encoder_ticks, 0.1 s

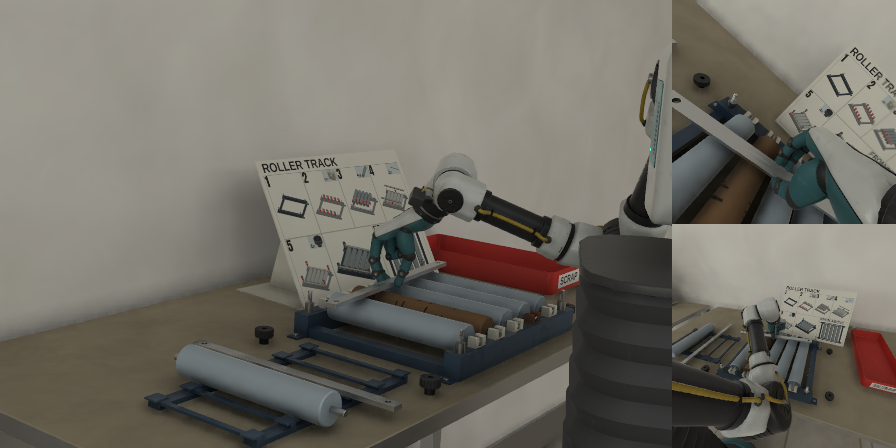R joints 5 28 108 13 -78 27, 464 -390 88, 0 0 -100, 94 -34 0, 14, tips 15 32 124, 24 61 125, 5 61 125, -10 40 60, -21 40 54. Torso joints 430. Base. Camera 189 1366 532, 21 -96 -19, -97 -22 5
2108,2369,3276,2198,1162,2358,14,15,32,124,24,61,125,5,61,125,-10,40,60,-21,40,54,430,0,0,2048

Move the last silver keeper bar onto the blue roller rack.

2120,2385,3301,2213,1128,2367,0,19,65,108,21,46,119,5,45,117,-10,41,57,-21,40,53,430,0,0,2048
